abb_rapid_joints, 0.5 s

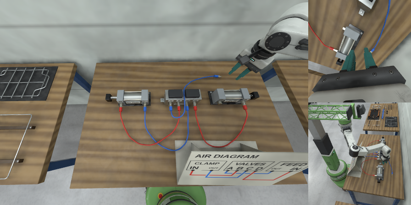R joints 67 90 -107 110 85 -74 94, 805 -181 1047, -1 1 -100, 77 63 0, 29. Torso joints 580. Base. Head 0 69. Camera 498 195 1475, 36 0 -93, 0 -100 0
MoveAbsJ [66.8,89.6,-107.3,109.6,84.5,-73.8,94.3], vmax, fine, tool0;
g_MoveTo 28.5;
Set_torso [580.3];
Set_base [0.0,0.0,0.0];
Set_head [0.0,68.8];

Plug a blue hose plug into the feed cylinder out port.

MoveAbsJ [60.1,86.1,-107.3,94.4,84.6,-73.1,105.6], vmax, fine, tool0;
g_MoveTo 31.3;
Set_torso [579.0];
